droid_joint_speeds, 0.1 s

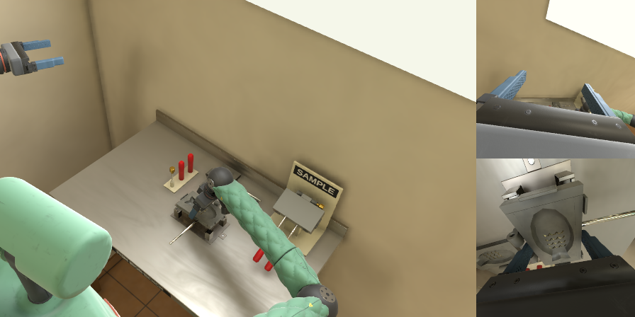R joints 62 19 -78 96 -108 78 165, 706 157 81, -6 31 -95, -100 3 8, 92. L joints 14 48 50 130 -96 77 5, 531 587 634, 94 -33 -7, -33 -94 10, 110. Torso joints 800. Camera -50 -414 1348, 60 35 -72, 59 -80 10

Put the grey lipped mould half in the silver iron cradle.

[-0.03, 0.00, -0.02, -0.03, -0.03, -0.03, -0.03, 0.26, 0.00, 0.00, 0.00, 0.00, 0.00, 0.00, 0.00, 0.00, 0.000]
